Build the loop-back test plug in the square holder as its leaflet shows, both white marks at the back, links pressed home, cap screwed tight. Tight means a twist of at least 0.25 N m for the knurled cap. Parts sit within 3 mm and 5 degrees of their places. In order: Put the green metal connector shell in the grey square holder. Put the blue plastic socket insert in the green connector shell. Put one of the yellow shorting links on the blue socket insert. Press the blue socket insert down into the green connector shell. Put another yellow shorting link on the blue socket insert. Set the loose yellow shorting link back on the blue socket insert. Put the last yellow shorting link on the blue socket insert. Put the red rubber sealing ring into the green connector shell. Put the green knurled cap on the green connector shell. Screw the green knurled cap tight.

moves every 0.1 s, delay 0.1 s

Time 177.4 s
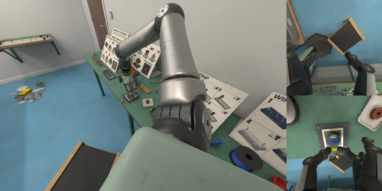C543 R469630400501600498560497420013t500484645i523578645m500514647r477578645e521516361 L390594243500600500454500589057t500538645i523398630m500464646r477401633e398499171 E437543

R501502499
R501502499
R501502499
R500502499
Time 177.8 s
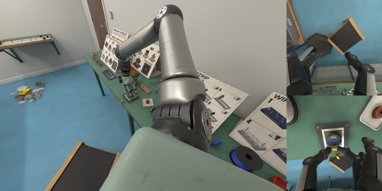C543 R469631400501600497559497419013t500484645i523578645m500514647r477578645e520517362 L390594243500600500454500589057t500538645i523398630m500464646r477401633e398499171 E437543

hold
hold
R501499499
hold
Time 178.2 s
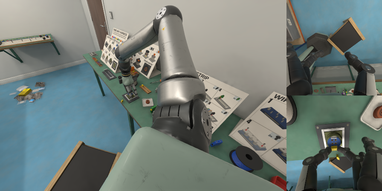C543 R469632400501600497559497419013t500484645i523578645m500514647r477578645e520517362 L390594243500600500454500589057t500538645i523398630m500464646r477401633e398499171 E437543

hold
hold
R500501499t500512495i500499500m500481492
R500503499m500480491
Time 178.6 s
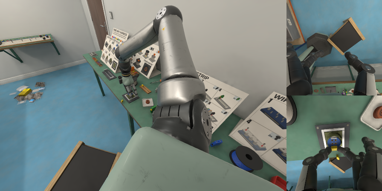C543 R469632400501600498559497419013t500484645i523578645m500514647r477578645e520517362 L390594243500600500454500589057t500538645i523398630m500464646r477401633e398499171 E437543

R500505499
R500505499t500512495m500479491
R501505499t500513495m500478490
Rt500513494m500477489
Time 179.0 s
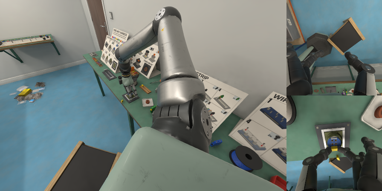C543 R469633400501600498559498419012t500485644i523577645m500515646r477578645e519518363 L390594243500600500454500589057t500538645i523398630m500464646r477401633e398499171 E437543

Rt500514494m500476489
hold
Rt500511496m500481492
R501503499t500504499m500493498
R501501499t500499500m500500501
Rm500501500
Rt500499500
R501500498t500499500
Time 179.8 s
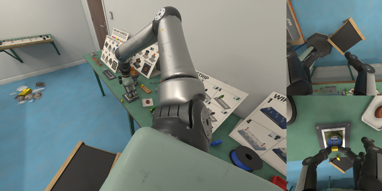C543 R469633400501600498559497419015t500484644i523577645m500517647r477578645e519518363 L390594243500600500454500589057t500538645i523398630m500464646r477401633e398499171 E437543

R501499499t500496500i500503499m500502500r500503499
R501498499t500495500m500504500
R501496499t500495500m500504500
R501487498t500497500i500505497r500505497
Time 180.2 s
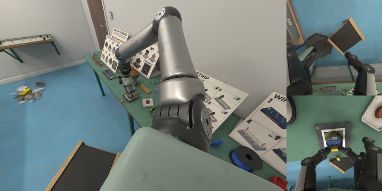C543 R469633400501600497559497419021t500480644i523579644m500519646r477581644e519518362 L390594243500600500454500589057t500538645i523398630m500464646r477401633e398499171 E437543

R500478498501501500500i500513493r500513492
R499480496502509498500t500499500i500514492r500514492
R499487493502519496500i500513492r500515490
R498490491503528493500i500511492r500510492
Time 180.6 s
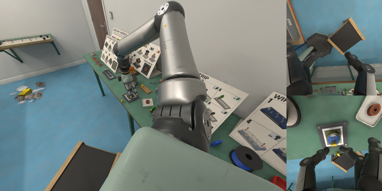C543 R469626399503600499551498414025t500478644i523592638m500521646r477593637e520515361 L390594243500600500454500589057t500538645i523398630m500464646r477401633e398499171 E437543

R498491488503536491500i500509493
R500493486502539490500r500504496
R501495486501540489500r500504497
R502497487499541489500
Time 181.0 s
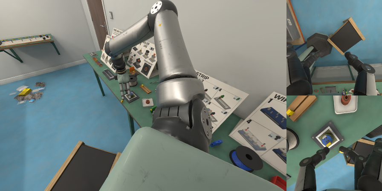C543 R469623394516599498499498400026t500478644i523601630m500521646r477597634e514514360 L390594243500600500454500589057t500538645i523398630m500464646r477401633e398499171 E437543

R501498488498541490500i500501499
R501499489496541490500r500504496
R500501490494541491500e479513502
R498503492493542492500r500504497e481514502
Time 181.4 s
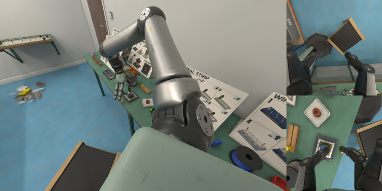C543 R469623389524595480440498420026t500478644i523602629m500521646r477600632e506518361 L390594243500600500454500589057t500538645i523398630m500464646r477401633e398499171 E437543

R497504495492541493500r500502498e486516503
R495506498491541495500r500504496e492519505
R493507500491540496500r500502498e501522508
R492508502490541498500e512525511
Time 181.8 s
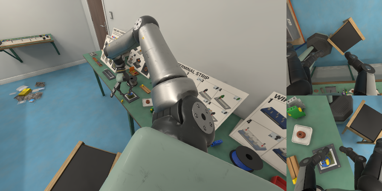C543 R467625387513589456404499471026t500478644i523603629m500521646r477602630e501524363 L390594243500600500454500589057t500538645i523398630m500464646r477401633e398498171 E437543

R491509504490541500500e525526513
R491510506490540501500e537525512
R492511506491537502500e545522509
R493512504493528503500e541520507
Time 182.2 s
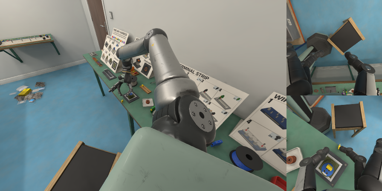C543 R462629390483581444405501530026t500478644i523603629m500521646r477603629e511534367 L390594242500600500454500589057t500538645i523398630m500464646r477401633e398498170 E437543

R494510502496520503500e531517504
R496506501499511502500e517510502
hold
hold
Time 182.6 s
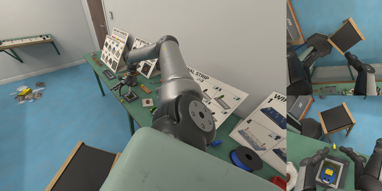C543 R459634391466577446415501553026t500478644i523603629m500521646r477603629e524541369 L390594242500600500454500589057t500538645i523398630m500464646r477401633e398499170 E437543

R501499498
R501499498m500499500
R500503497500499500500
R498506495500498500500t500504499i500498502m500492498r500497502
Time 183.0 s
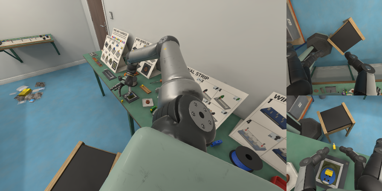C543 R459634391466577446415500553026t500478644i523603629m500521646r477603629e525541369 L390594242500600500454500589057t500538645i523398630m500464646r477401633e398499170 E437543

R497509494500497500500t500502500i500501500m500498500r500500501e491501500
R498512494500497500500t500502500i500499501m500496499r500499501e491500500
R499511495t500507498i500497502m500490497r500497503e492502500
R500510497500499501500t500499501i500500499m500501501r500501500e494503501
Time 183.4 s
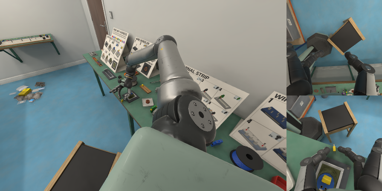C543 R458638389469577444413501550019t500480644i523602630m500517646r477602630e522541369 L390593242500600500454500589057t500538645i523398630m500464646r477401633e398499170 E437543

R500508498t500502500i500501499m500497500r500500501
R500506498501499500500t500497501i500504496m500506502r500502498
R499502498t500498501
R500501498r500501499
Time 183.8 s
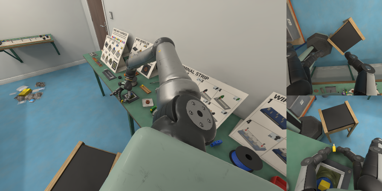C543 R458643388469577444412500548016t500481644i523598633m500515646r477601631e520543369 L390594242500600500454500589057t500538645i523398630m500464646r477401633e398499170 E437543

hold
R501499499
Ri500504496r500503497
hold
Rt500501500i500505496m500499500r500502498
R501499500t500505500m500496500
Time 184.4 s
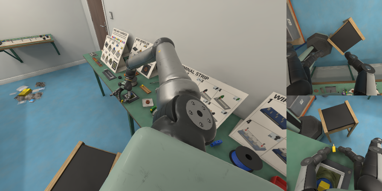C543 R458643388469577444413500548020t500480645i523598633m500518646r477600631e520543370 L390594243500600500454500589057t500538645i523398630m500464646r477401633e398499171 E437543

hold
R501500500t500505500m500496500
Rt500505500m500496500
Rt500506500m500496501
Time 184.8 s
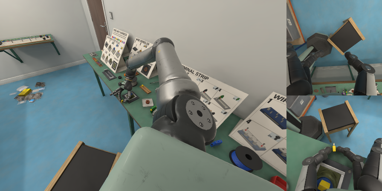C543 R458643389469577444413500548013t500483645i523601630m500514646r477600632e520543370 L390594243500600500454500589057t500538645i523398630m500464646r477401633e398499171 E437543

Rm500496500
Rt500507499m500495500
Rt500508499m500494500
hold
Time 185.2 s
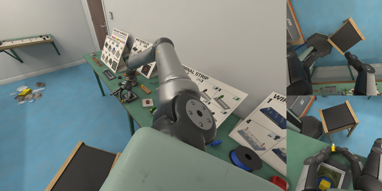C543 R458643389469577444413501548007t500485646i523602630m500509647r477600632e519543370 L390594243500600500454500589057t500538645i523398630m500464646r477401633e398499171 E437543

Rt500504498m500497498
Rt500507497i500499500m500493496r500501499
Rt500510495i500496504m500488493r500497502
Ri500493506m500489495r500494505
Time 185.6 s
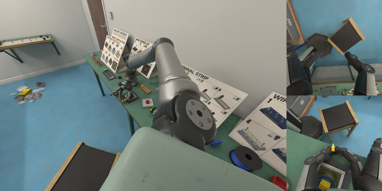C543 R458643389469577444413501548005t500485646i523600631m500508646r477599632e519543370 L390594243500600500454500589057t500538645i523398630m500464646r477401633e398499171 E437543

Rt500510496i500493506r500494505
R500500499t500510496i500493505m500489495r500495503
R500499499m500488495r500496503
R500497499i500495503r500496503
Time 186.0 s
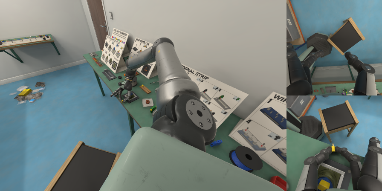C543 R458643389469577444412500548003t500486645i523592638m500507646r477592638e520543370 L390594243500600500454500589057t500538645i523398630m500464646r477401633e398499171 E437543

R501495500t500510496i500495503r500494504
R502492501i500495503r500497502
R503488503t500507497i500495503m500491496
R504485506t500506498m500492497r500499500
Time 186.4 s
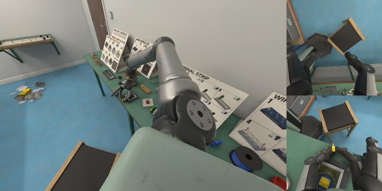C543 R458641390469577444413500548003t500487645i523586641m500508646r477588641e520542369 L390594242500600500454500589057t500538645i523398630m500464646r477401633e398499170 E437543

R505484508t500505498i500499500m500494497r500501499
R505485509i500502499
R504491505r500500499
Ri500503498
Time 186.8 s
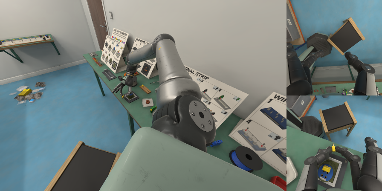C543 R460635394469577444413500549004t500487645i523585642m500509646r477589640e520539369 L390594242500600500454500589057t500538645i523398630m500464646r477401633e398499170 E437543

hold
Ri500502498
R500498498
R500491498
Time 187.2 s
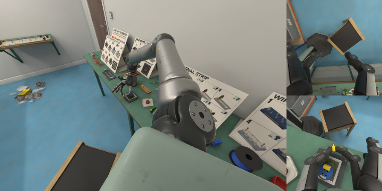C543 R460635394469577444413500548004t500487645i523587640m500509646r477587640e520539369 L390594242500600500454500589057t500538645i523398630m500464646r477401633e398499170 E437543

R501483499
R506480500503498499500
R512480502506495497500
R515483503509492496500e494474493
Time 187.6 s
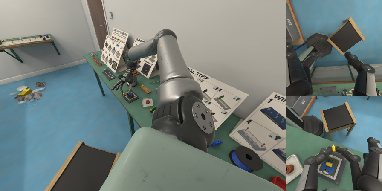C543 R462629394471579446412500547004t500487645i523588639m500509646r477587640e521535368 L390594242500600500454500589057t500538645i523398630m500464646r477401633e398499170 E437543

R515488504511491495500i500499501m500491496
R515490505512491495500t500504499i500498501m500493497r500499501
R514491505512490496500i500499501r500500501
R514493505512490496500
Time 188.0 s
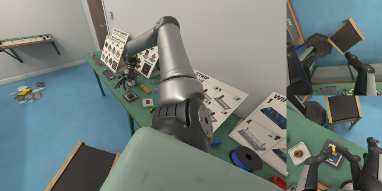C543 R469624397483589457406499535004t500487645i523587640m500509646r477587640e520524365 L390594242500600500454500589057t500538645i523398630m500464646r477401633e398499171 E437543

R513494506512491497500
R513494505512491497500
R513495505512490497500r500501499
R513496505512490498500
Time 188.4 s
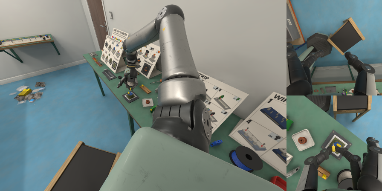C543 R474622400492596471402498520004t500487645i523587640m500509646r477587641e521517362 L390594243500600500454500589057t500538645i523398630m500464646r477401633e398499170 E437543

R513496505513491499500
R513497505513491499500
R513498505513491499500
R513499505512491500500
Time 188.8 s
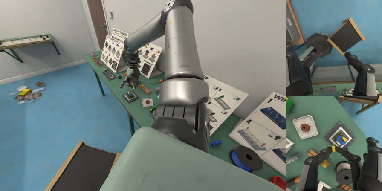C543 R480622403497599489400498506004t500487645i523587640m500509646r477589640e526511359 L390594243500600500454500589057t500538645i523398630m500464646r477401633e398499171 E437543

R513499506512490501500
R512499506513490501500e513492492
R512500506513491501500e513492492
R511500506512491502500e515495493
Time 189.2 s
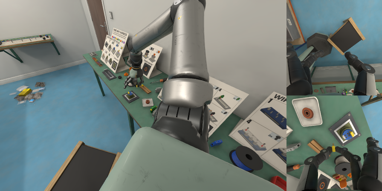C543 R485621407496600508400497491004t500487645i523587640m500509646r477589640e532507355 L390594243500600500454500589057t500538645i523398630m500464646r477401633e398499171 E437543

R511500506512491503500e517497494
R512501506513491503500
R513501507513490503500
R513502507512490504500
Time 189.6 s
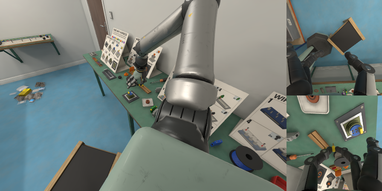C543 R490622411490596525403496476004t500487645i523587640m500509646r477589640e540505352 L390594243500600500454500589057t500538645i523398630m500464646r477401633e398499171 E437543

R512503506512491505500
R512504507512491505500
R513504508511491505500
R513505508511491505500
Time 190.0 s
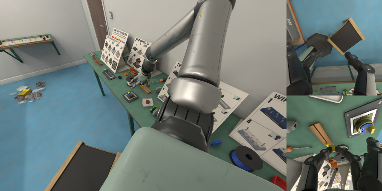C543 R495624415479589539408495462004t500487645i523587640m500509646r477589640e549505349 L390594243500600500454500589057t500538645i523398630m500464646r477401633e398499171 E437543

R513506508511490506500
R513507507511490507500t500505498m500492497r500499500
R512508507511491507500m500493497r500499501
R510512506509493506500
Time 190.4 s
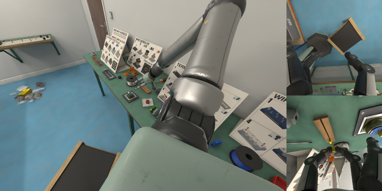C543 R500627419465580549415494448004t500487645i523587640m500509646r477588640e557509348 L390594243500600500454500589057t500538645i523398630m500464646r477401633e398499171 E437543

R509516505507494505500m500492497
R505517503504496503500
R502514500
R501507499r500501499
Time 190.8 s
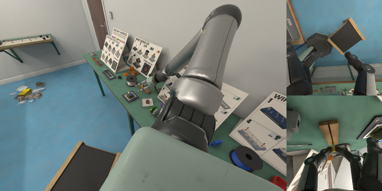C543 R503634421457573552419494441004t500487645i523587640m500509646r477588640e560516350 L390594243500600500454500589057t500538645i523398630m500464646r477401633e398499171 E437543

hold
hold
hold
R501501499
R501503500
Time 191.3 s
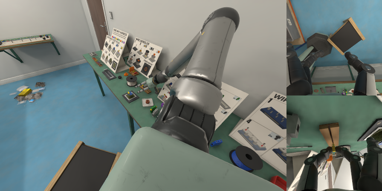C543 R503635421457573553419494441004t500487645i523587640m500509646r477589639e560518351 L390594243500600500454500589057t500538645i523398630m500464646r477401633e398499171 E437543

R501504500
R501504500
R501503499
hold
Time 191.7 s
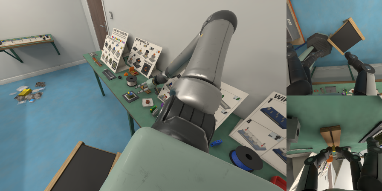C543 R503638422457573552419494441004t500487645i523587640m500509646r477589639e560519352 L390594243500600500454500589057t500538645i523398630m500464646r477401633e398499171 E437543

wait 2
R500500499
R500501498
R501502498
R501502498
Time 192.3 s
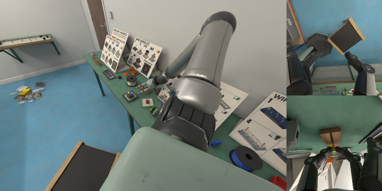C543 R503638421457573552419494441004t500487645i523587640m500509646r477589639e560520352 L390594243500600500454500589057t500538645i523398630m500464646r477401633e398499171 E437543

R501502499
R501503499
R500503499
R500502498r500499500
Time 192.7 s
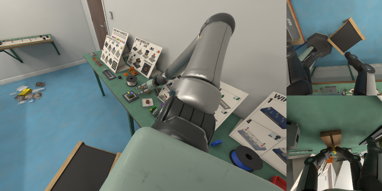C543 R503640421457573553419494441004t500487645i523587640m500509646r477589639e560521353 L390594243500600500454500589057t500538645i523398630m500464646r477401633e398499171 E437543

Ri500499500m500490496r500498501
Rt500506498i500497502m500489495r500496502
Rt500507498i500495502m500487495r500495503
Rt500508497i500494503m500486493r500494503
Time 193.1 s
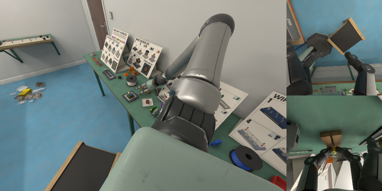C543 R503640422457573553419494441004t500487645i523586641m500508646r477587640e560522353 L390594243500600500454500589057t500538645i523398630m500464646r477401633e398499171 E437543

Rt500506498i500497502m500489495r500496502
Rt500502499i500502499m500497498r500501499
Rt500499500i500504498m500501500r500504498
Rm500501500
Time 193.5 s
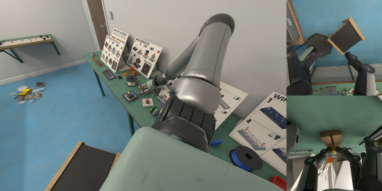C543 R503640422457573553419494442004t500487645i523582643m500509646r477582643e560522353 L390594243500600500454500589057t500538645i523398630m500464646r477401633e398499171 E437543

Rt500498500
Rm500501500
Rt500496500m500503499
Rt500491500i500506496m500508499r500506497
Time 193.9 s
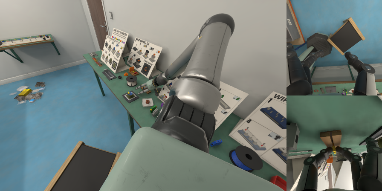C543 R503640422457573553419494441007t500487645i523585641m500511647r477586641e560522353 L390594243500600500454500589057t500538645i523398630m500464646r477401633e398499171 E437543

Rt500488501i500511493m500509500r500511493
Rt500487501i500512492m500507501r500512492
Rt500488501i500510492m500503501r500510492
R502502499t500490501i500507494r500507494
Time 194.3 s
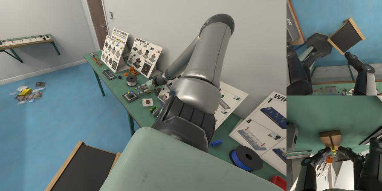C543 R503640422456573553419494441020t500481644i523594636m500519646r477595635e560522353 L390594243500600500454500589057t500538645i523398630m500464646r477401633e398499171 E437543

Rt500495501i500505496
Rt500503501
Rt500503499m500494498
Rt500507498i500495504m500488496r500496504
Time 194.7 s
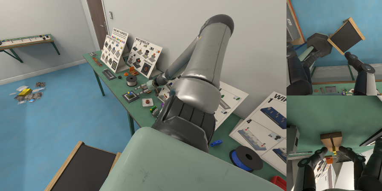C543 R503641421457573552419494441029t500473645i523602630m500520647r477602630e560522353 L390594243500600500454500589057t500538645i523398630m500464646r477401633e398499171 E437543

Rt500507498i500494505r500494505
R501496499t500504499i500494505m500491497r500494505
R501483500i500494505r500494505
R501471499t500500501i500505495m500505501r500506495
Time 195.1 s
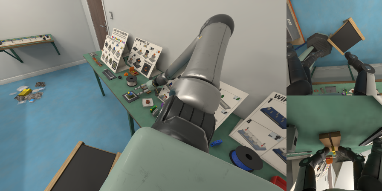C543 R503640421457573552419494441018t500479644i523597634m500515645r477597634e560522353 L390594243500600500454500589057t500538645i523398630m500464646r477401633e398499171 E437543

R500469498500498499500i500507494
R500477498498493498500r500506495e495482492
R499484501495483495500
R498490502492474491500r500501499
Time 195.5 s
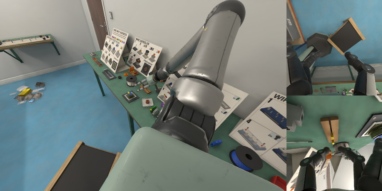C543 R503629421455575550422495438022t500479644i523602630m500518646r477602630e560513349 L390594243500600500454500589057t500538645i523398630m500464646r477401633e398499171 E437543

R497493502491467487500
R497493502492462484500
R497493501494460482500e457498517
R497494500496460481500e446497517
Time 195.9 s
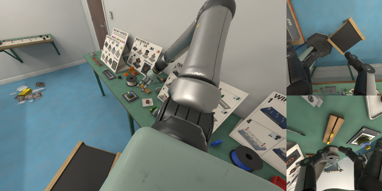C543 R502626422455587518458497409023t500479645i523603629m500519646r477601630e551511351 L390593243500600500454500589057t500538645i523398630m500464646r477401633e398499171 E437543

R497496500499460481500e441497514
R499497500502461482500e440497508
R500498500505462483500r500502498
R500499500507465485500
